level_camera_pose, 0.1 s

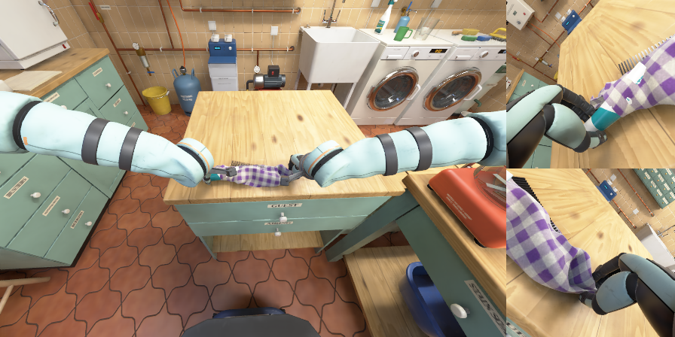R 129 413 317, 0 100 3, -5 -3 100, 1, tips 13 36 102, 18 49 104, 3 51 104. L -131 409 307, 0 100 1, 27 0 -96, 18, tips 13 -25 104, 18 -54 105, 3 -56 105. Base. Head -3 34. Camera 1245, 1 76 65, 100 -1 0
R532603329500600503495497600001t500500500i500500500m500500500 L467602327500600501527500404018t500500500i500500500m500500500 B500500500 E500500

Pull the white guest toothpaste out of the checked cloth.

R532603330500600503495497600000t501508497i500492497m500498500 L465602326500600500527500404003t501485496i499510497m500506498 E500501
